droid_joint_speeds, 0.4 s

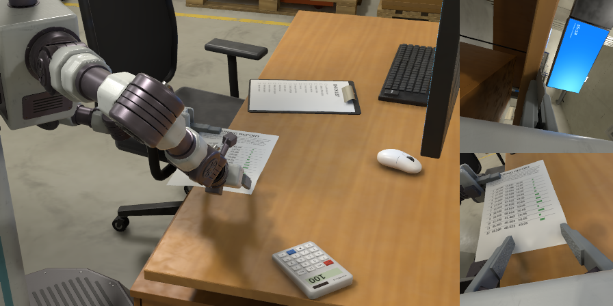R joints -4 102 -45 128 5 3 -116, 387 -317 16, 54 55 -64, 71 -70 0, 90. L joints 11 20 -51 106 5 -9 110, 506 -83 2, 70 -71 0, 0 0 100, 2. Torso joints 568. Camera -318 -1574 913, 43 76 -50, 87 -49 0

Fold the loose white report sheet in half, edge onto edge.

[0.00, -0.01, 0.00, -0.01, 0.00, 0.00, -0.01, 0.13, 0.12, 0.07, -0.13, 0.24, 0.11, -0.25, -0.63, 1.00, 0.003]
